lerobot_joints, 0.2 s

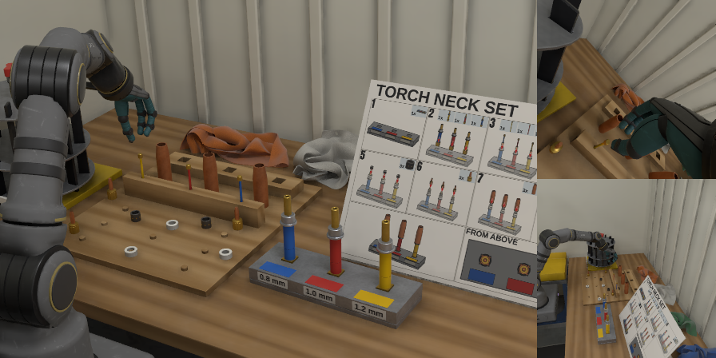R joints -12 24 21 85 -38 44 50, 557 215 144, 0 0 -100, 100 -1 0, 19, tips 13 24 105, 18 55 105, 4 56 105. Torso joints 470. Base. Camera -610 -789 792, 76 47 -45, 51 -86 -5
{"j1.pos": -11.7, "j2.pos": 24.5, "j3.pos": 20.5, "j4.pos": 85.2, "j5.pos": -38.0, "j6.pos": 43.5, "j7.pos": 49.8, "grip.pos": 24, "thumb_x.pos": 13.0, "thumb_y.pos": 23.5, "thumb_z.pos": 104.7, "index_x.pos": 17.8, "index_y.pos": 55.1, "index_z.pos": 105.3, "middle_x.pos": 3.6, "middle_y.pos": 55.9, "middle_z.pos": 105.2, "t1.pos": 470.2, "forward.pos": 0.0, "left.pos": 0.0, "turn_left.pos": 0.0}

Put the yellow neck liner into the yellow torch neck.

{"j1.pos": -11.8, "j2.pos": 24.6, "j3.pos": 20.1, "j4.pos": 86.6, "j5.pos": -38.7, "j6.pos": 42.2, "j7.pos": 50.7, "grip.pos": 24, "thumb_x.pos": 13.1, "thumb_y.pos": 23.2, "thumb_z.pos": 104.7, "index_x.pos": 17.8, "index_y.pos": 55.3, "index_z.pos": 105.9, "middle_x.pos": 3.6, "middle_y.pos": 55.9, "middle_z.pos": 105.3, "t1.pos": 470.2, "forward.pos": 0.2, "left.pos": 0.2, "turn_left.pos": 0.0}
